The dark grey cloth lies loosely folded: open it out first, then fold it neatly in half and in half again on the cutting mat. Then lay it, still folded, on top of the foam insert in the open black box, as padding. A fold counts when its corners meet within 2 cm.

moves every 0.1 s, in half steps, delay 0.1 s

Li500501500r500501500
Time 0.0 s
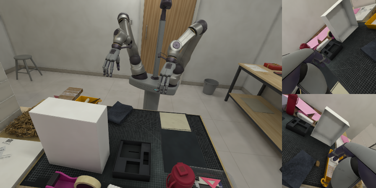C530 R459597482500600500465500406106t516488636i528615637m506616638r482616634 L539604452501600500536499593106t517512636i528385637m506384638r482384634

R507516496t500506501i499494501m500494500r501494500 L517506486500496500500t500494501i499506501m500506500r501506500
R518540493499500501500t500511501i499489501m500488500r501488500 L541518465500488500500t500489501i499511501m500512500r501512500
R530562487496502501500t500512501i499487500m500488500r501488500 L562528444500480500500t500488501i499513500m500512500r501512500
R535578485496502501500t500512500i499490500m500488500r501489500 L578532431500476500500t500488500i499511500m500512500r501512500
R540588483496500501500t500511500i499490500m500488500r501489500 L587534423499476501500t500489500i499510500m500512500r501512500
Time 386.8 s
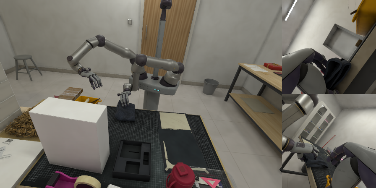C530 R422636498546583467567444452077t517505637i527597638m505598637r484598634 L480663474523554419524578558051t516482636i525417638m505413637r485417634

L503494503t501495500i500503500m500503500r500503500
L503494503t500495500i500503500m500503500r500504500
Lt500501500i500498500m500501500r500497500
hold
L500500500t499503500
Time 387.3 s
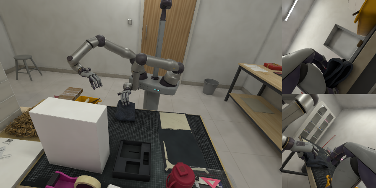C530 R422636498546583467567444452077t517505637i527597638m506598637r484598634 L481662475523554419524578558044t517479637i525419638m505417637r486419634

hold
hold
L501496501t500498500i500501500m500502500r500503500
L501490501t500495500i500504500m500504500r500506500
L501488501t500495500m500504500
L501490501t500495500i500504500m500504500r501506500
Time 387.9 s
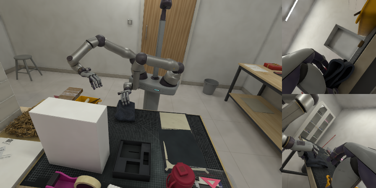C530 R422636498546583467567444452077t517505637i527597638m506598637r484598634 L481660475523554419524578558042t516478637i525420638m505420637r486421634

L501490504t500496500i500504500m500504500r501506500
L501492504t500496500i500504500m500504500r501506500
L501494501t500496500i500504500m500504500r501506500
L503494500t500496500i500504500m500504500r501506500
L501494501t500496500i500504500m500504500r501506500
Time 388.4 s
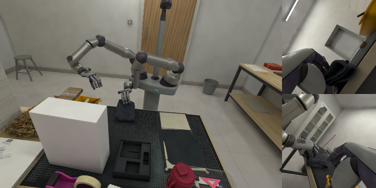C530 R422636498546583467567444452077t517505637i527597638m506598637r484598634 L481658476523554419524578558030t517472637i525426638m506426637r487430634

Lt500496500i500504500m500504500r501506500
L501498501t500496500i500504500m500504500r501506500
Lt500496500i500504500m500504500r501506500
L500498500t500495500i500504500m500504500r501506500
L500498500t500495500i500504500m500504500r501506500
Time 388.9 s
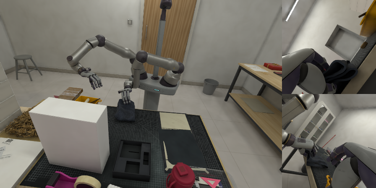C530 R422636498546583467567444452077t517505637i527597638m505598637r484598634 L482657476523554419524578558018t517466637i524432638m506432637r487440634

L500498500t500495500i500504500m500504500r501506500
Lt500495500i500504500m500504500r500505499
Lt500494500i500505500m500505500
Lt500493500i499506500m500505500
Lt500496499i499507499m500506499r500501500
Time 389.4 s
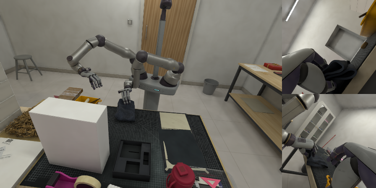C530 R422636498546583467567444452077t517505637i527597638m505598637r484598634 L482657476523554419524578558010t517462638i524436639m506437638r488447634

Lt500497499i499508499m500507499
Li499509499m500508499
Li499509499m500507499
Li500504499m500508499
Lt501486497i499508498m500505498
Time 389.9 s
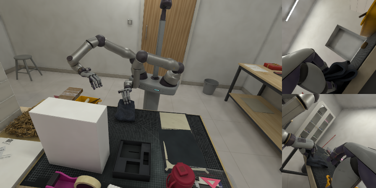C530 R422636498546583467567444452077t517505637i527597638m506598637r484598634 L482657476523554419524578558008t516466639i523441639m506442640r488447634

Lt502478494i499511496m500506496
Lt502471491i499515494m500508495
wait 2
L500494497
L501468490501498501500i499516494
L504440479
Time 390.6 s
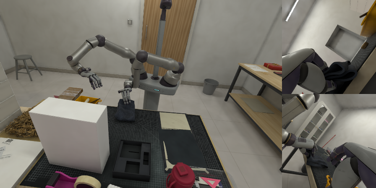C530 R422636498546583467567444452077t517505637i527597638m506598637r484598634 L482656475523554419524578559006t516463638i523441639m505441640r488447634

L504426470501500504500
L504420465501500504500
L510420462499500504500
L511424458497500506500
L513428453496500507500
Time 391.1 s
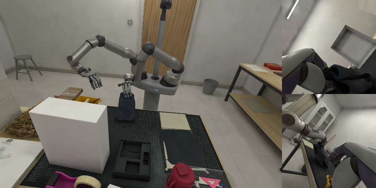C530 R422636498546583467567444452077t517505637i527597638m506598637r484598634 L483635466521555419521578559006t516463638i523441639m505441640r488447634

L516428451496500507500
L520432446496500507500
L520438444496500507500
L526446435494500508500
L530454431494502508500
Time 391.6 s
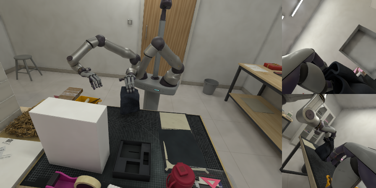C530 R422636498546583467567444452077t517505637i527597638m506598637r484598634 L488616452518554418515581556006t516463638i523441639m506441640r488447634

L534464427494502506500
L533470425494502506500
L533472422494502506500
L531474424494504506500
L527482419496502507500
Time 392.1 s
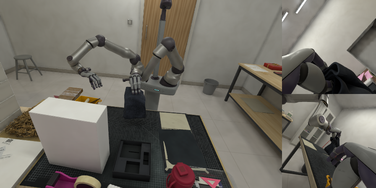C530 R422636498546583467567444452077t517505637i527597638m505598637r484598634 L497607431514551415511585552006t516463638i523441639m506441640r488447634

L523488415494502506500
L517492415
L514498415497502503500
L510500419497502503500
L510500428497502503500
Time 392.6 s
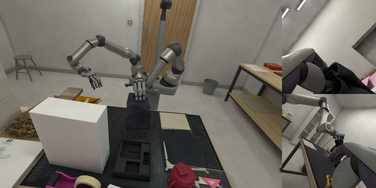C530 R422636498546583467567444452077t517505637i527597638m505598637r484598634 L502605407511548413509586549006t515463638i523441639m505441640r488447634

L509500441497502503500
L506502455497502503500
L501502476
hold
hold
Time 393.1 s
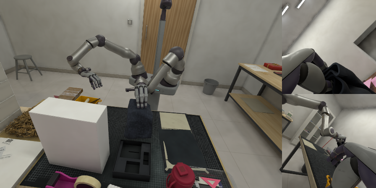C530 R422636498546583467567444452077t517505637i527597638m505598637r484598634 L504605395509547412508587548005t515463638i523441639m505441640r488447634

hold
hold
hold
hold
hold
